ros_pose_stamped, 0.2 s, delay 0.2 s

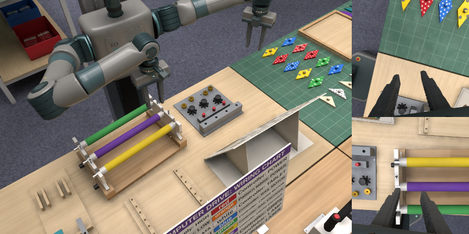R 480 -43 1071, 0 0 -100, 1 -100 0, 44. L 397 499 1060, 0 0 -100, 87 50 0, 45. Base. Camera 1224 -318 1902, -58 28 -76, 49 87 -6
right_pose: {position: {x: 0.4798, y: -0.0428, z: 1.0715}, orientation: {x: -1.000, y: -0.005, z: 0.002, w: 0.002}}
right_gripper: {position: 0.0441}
left_pose: {position: {x: 0.3971, y: 0.4987, z: 1.0595}, orientation: {x: -0.501, y: -0.865, z: 0.001, w: 0.001}}
left_gripper: {position: 0.0453}
base: {forward: 0.0000, left: 0.0000, turn_left: 0.000}

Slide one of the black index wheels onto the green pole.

right_pose: {position: {x: 0.4706, y: -0.0050, z: 1.0652}, orientation: {x: -0.988, y: -0.153, z: 0.001, w: 0.002}}
left_pose: {position: {x: 0.3972, y: 0.4989, z: 1.0594}, orientation: {x: -0.501, y: -0.865, z: 0.000, w: 0.001}}
base: {forward: 0.0000, left: 0.0001, turn_left: 0.000}
